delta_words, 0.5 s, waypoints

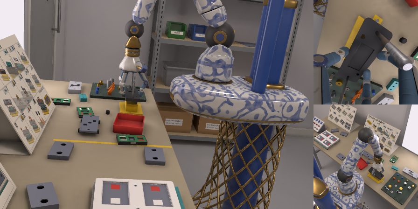R -71 366 1352, 1 100 0, -99 1 -12, 60, tips 0 -47 147, 27 19 145, -27 19 145. Base. Camera 426, 3 29 96, 99 -12 0

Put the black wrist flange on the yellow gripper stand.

R down 11 away 1 tipaway 0 close 16t500519496i500488498m500488498 B500500500
